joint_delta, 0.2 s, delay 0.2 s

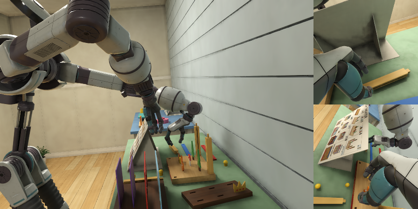R joints 121 39 -125 119 74 -37 16, 578 -44 999, 6 -19 -98, 37 91 -15, 48, tips 22 24 154, 30 92 155, 5 92 155. L joints 87 27 -99 51 -83 107 38, 710 313 838, -4 27 -96, 99 13 0, 40, tips 21 -28 153, 30 -88 154, 6 -88 154. Torso joints 535. Base. Camera 555 -1224 1252, 4 99 -11, 100 -5 -9

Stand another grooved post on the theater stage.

R501534492547469501445501t500500500 L489493498484495488492501t500500500i500500500m500500500 B500500500
